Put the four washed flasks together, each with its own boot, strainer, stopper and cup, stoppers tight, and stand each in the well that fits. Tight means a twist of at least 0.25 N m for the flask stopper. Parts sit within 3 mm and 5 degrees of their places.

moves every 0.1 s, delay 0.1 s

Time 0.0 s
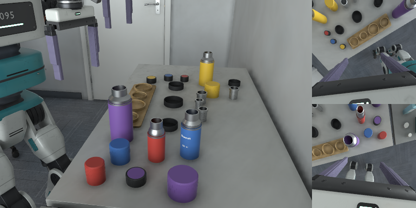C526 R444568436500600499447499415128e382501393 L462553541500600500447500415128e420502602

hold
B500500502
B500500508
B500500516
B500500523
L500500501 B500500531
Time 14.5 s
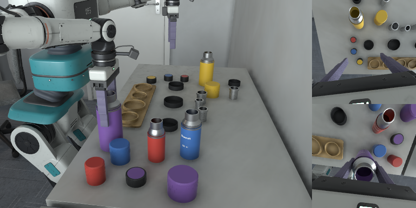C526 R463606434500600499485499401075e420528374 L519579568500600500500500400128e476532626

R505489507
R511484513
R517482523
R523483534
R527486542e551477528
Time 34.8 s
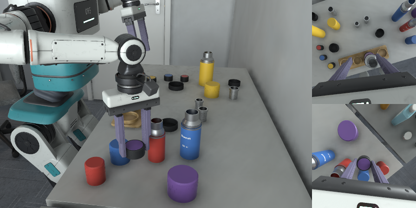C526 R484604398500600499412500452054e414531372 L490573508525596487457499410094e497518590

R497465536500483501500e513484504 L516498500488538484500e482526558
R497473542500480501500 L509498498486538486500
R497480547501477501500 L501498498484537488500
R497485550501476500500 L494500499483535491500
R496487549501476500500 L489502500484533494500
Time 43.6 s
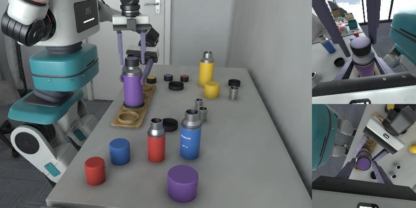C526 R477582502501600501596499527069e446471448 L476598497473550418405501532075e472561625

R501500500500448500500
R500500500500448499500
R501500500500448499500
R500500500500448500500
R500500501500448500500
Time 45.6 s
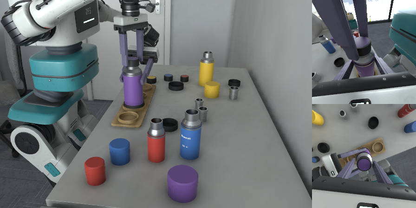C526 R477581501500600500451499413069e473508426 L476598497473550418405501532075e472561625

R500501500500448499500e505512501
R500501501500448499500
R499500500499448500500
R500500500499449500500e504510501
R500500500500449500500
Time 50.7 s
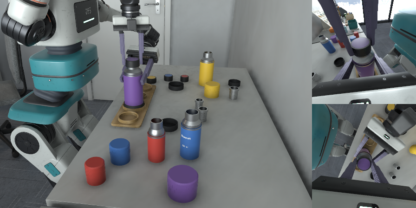C526 R477582502501600501599499515054e445471449 L476598497472550418405500532075e472561625

hold
R500500500
hold
hold
hold
R500500500500500500514
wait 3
R500500500500499500500
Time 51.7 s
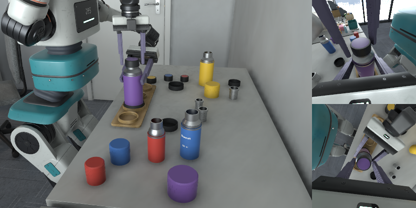C526 R477582502501600501599499515068e445471449 L476598497473550418405501532075e472561625

R500500500500484500500
R501500499500463500500
R502500498500450500500
R501500500500447499500
R500499501500447499500
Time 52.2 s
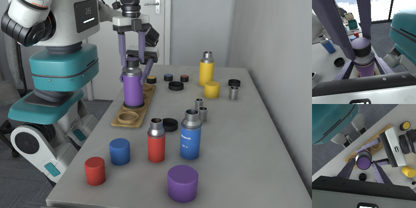C526 R478582502500600502568498573068e452476441 L476598497473550418405501532075e472561625

R499499501500447500500
R500500500500447500500
R500500500500447499500
R500500500500447499500
R500501500500447500500e513517491
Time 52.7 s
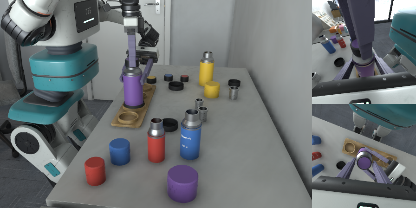C526 R477582502500600501474499597068e461486433 L476598497473550418405501532075e472561625

R500501500500447500500
R499500500500447500500
R499500500500463500500
R500500500500485500500
hold
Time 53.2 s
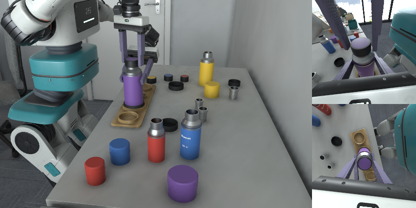C526 R477582501499600501416499554068e466494430 L476598497472550418405501532075e472561625

R500500500500500500500
hold
R500500500500500500460
R500500500500500500460
R500500500500500500460
hold
R501500499499500499460
R501500499499500499490
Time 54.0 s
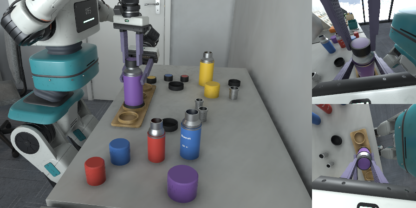C526 R477582502499600501416498554053e466494430 L476598497472550418405500532075e472561625

R501500499499501500490
R501500499499514500490
R501500499499531500500
R500500499499541500500e489483508
R500500499499545500500
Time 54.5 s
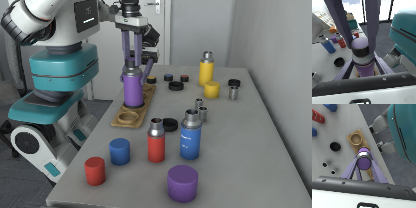C526 R477582502499600502442498581053e463490431 L476598497472550418405500532075e472561625

R500500499499545500500
R500500499499544500500
R501500499500544500500
R501500500500544501500
R500500500500544501500
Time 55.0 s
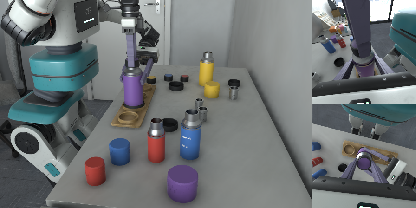C526 R477582502500600502522498598053e457482436 L476598497472550418405500532075e472561625

R500500500500544500500e485484516
R500500500500538500500
R501500500500528500500
R501500500500522500500
R501500500500520500500
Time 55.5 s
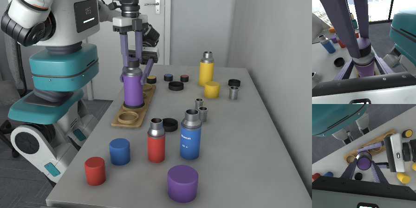C526 R477582502501600501576498565053e451475442 L476598497472550418405500532075e472561625

R501500500500521500500
R501500500500521500500
R500500500500500500500 L500500500500500500500
hold
hold
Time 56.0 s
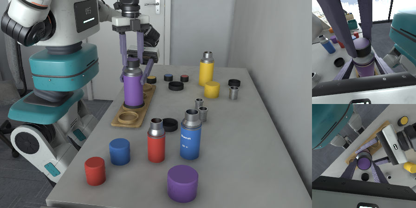C526 R478582502501600501586498552053e449474444 L476598497473550418405500531075e472561625

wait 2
R500500500500497500540 L499500500500502500519
R500500500500497500540
R500500500500498500540
R499500500500498500540
R499500500500499500520
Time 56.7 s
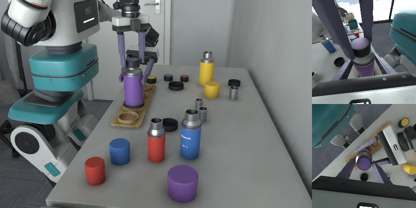C526 R478582502501600501585498553089e450474444 L476598497473550418405500532094e472561625

R500500500
hold
R501500497500499500500 L501498503
R503500492 L502496507
R506500481500497500500 L505492515
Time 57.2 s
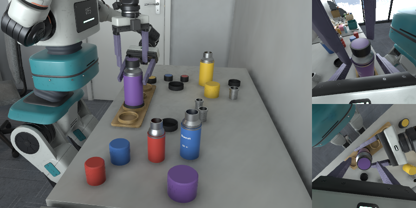C526 R478582501501600501584498554098e450474442 L476598498472550418405500533094e471561626

R509499470500495500500 L509488524501501500500
R513500459500494500500 L516485531504501499500
R516501450500493500500 L523484536506502498500
R518503445499492500500e495514453 L531487538510504496500
R519504443499492500500e497524448 L538491538514505495500
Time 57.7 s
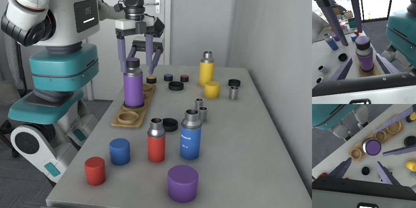C526 R484582480501600502578498563098e448479422 L485591514472556422406500535094e466553632

R519504443499492500500e498535442 L543494537517506494500
R518504443499492500500e495541444 L546495535518507493500
R518504443499492500500e490540451 L547494535518507492500
R517504442499492500500e486538459 L547493536518506491500
R517505442499492500500e485533467 L548494536517506491500
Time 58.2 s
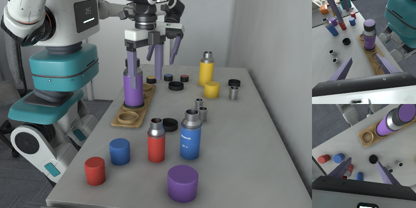C526 R494584449500600502567498574098e443499393 L509587533473580446411500545094e478547624

R518505443499492499500e485525476 L549496536517506491500
R519505444499492499500e487521482 L551497536517506491500
R519506445499492500500e490523484 L552496534516505490500
R519511446499493500500e494521488 L552496533516505490500
R518518447499493500500e498516493 L552496534516506489500
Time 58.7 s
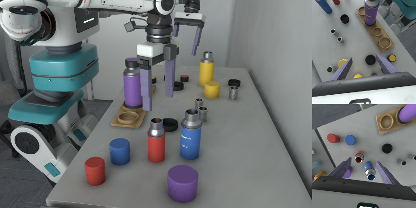C526 R503588418500600502555498584098e437513383 L535584553483595474416500555094e489539612

R518524449499493499500e501514496 L550496532515505489500
R518528452500493499500 L546497528513504490500
R516530455500493499500 L538499522511504492500
R515531459499494499500 L529501517509503493500
R513526467499496499500 L518502511506502495500
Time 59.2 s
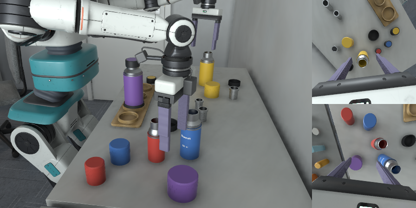C526 R512602392500600502544498590098e439522381 L558582567496600497422499562094e495533601

R510519477499497499500 L509501505
R508511486499498499500
R505505494
R502502499
hold
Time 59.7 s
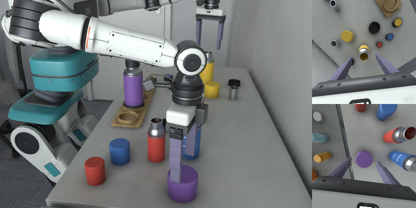C526 R516610382500600502540499592098e443525382 L562583569500600500422500563094e495532600

R500500500
hold
hold
R500505500500499500500
R500511500
R500519500
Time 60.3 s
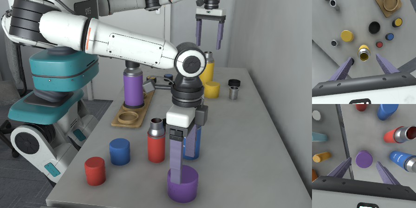C526 R515612382500600501539499592098e443526382 L562583569500600501422500563094e495533600

R500524500
R499524500
R500519501
R500511501
R500505500
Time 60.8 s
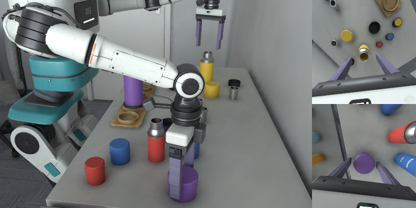C526 R515623382500600501539499592098e445530383 L562583569500600501422500563094e495533600

hold
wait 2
R500500501500500500460
R500500500500500500460
R500500500500500500460
R500500500500500500460
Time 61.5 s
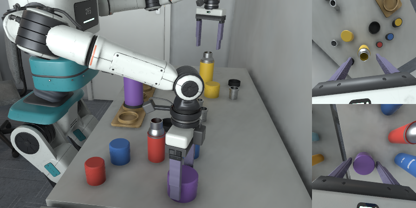C526 R515623382500600501539499592076e445530383 L562583569500600501422500563094e495533600

R500500500500500500490
R500500500500500500490
R500497500500500500490
R500492500
R499483503
R498473507
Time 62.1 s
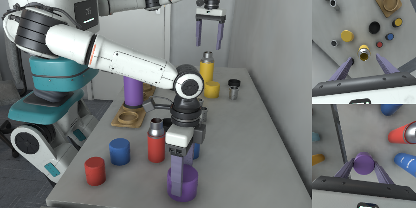C526 R515621382500600501539499592075e443529382 L562583569500600501422500563094e495533600

R496464513
R493459520
R490457526
R489456531
R488458536
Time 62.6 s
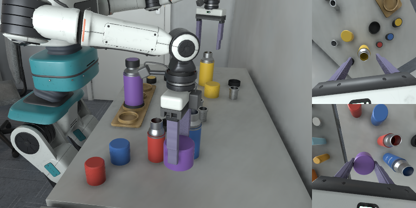C526 R512600393501600501539499592075e437520381 L562583569500600501422500563094e495533600

R487460539
R486465542
R485472546
R484479550
R483483552
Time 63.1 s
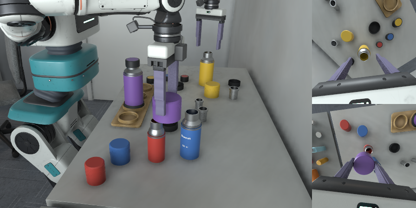C526 R504581415501600501539499592075e437512383 L562583569500600501422499563094e495532600

R483485554
R483486554e512482514
R483486554
R482485554
R481486555
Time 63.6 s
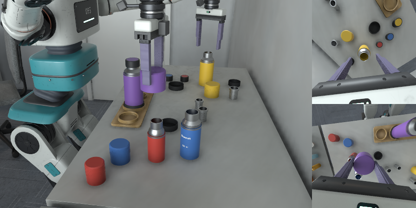C526 R495573444501600500539499592075e444503391 L562583569500600501422500563094e495532600

R481486555
R481487554e515478530
R482487554
R484488554
R485490554 L501500500
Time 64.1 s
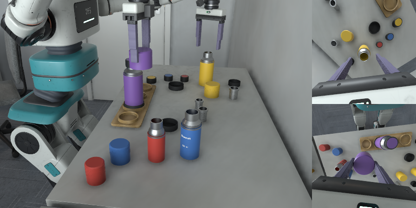C526 R485566474500600500539500592075e453492409 L562583569500600501422499563094e495532600

R485495551
R485501547
R488506538
R492508527
R496507516
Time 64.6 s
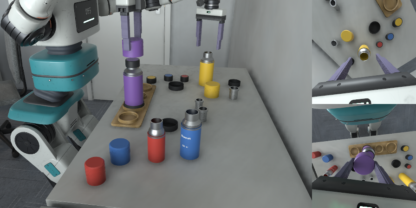C526 R477566498500600500539500592075e460487427 L562583569500600501422500563094e495532600

R499504507
R500502502
hold
hold
hold
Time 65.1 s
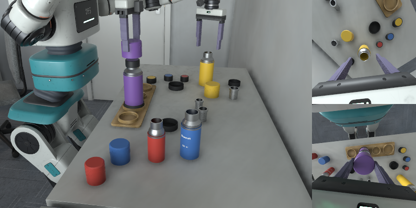C526 R477567501500600501539499592075e460487429 L562583569500600501422500563094e495532600

R501505501500501500500 L500507501
R501512502 L500515501
R501519502 L500526501e498509505
R500522501 L500535501e498512506
R500522500 L500540501
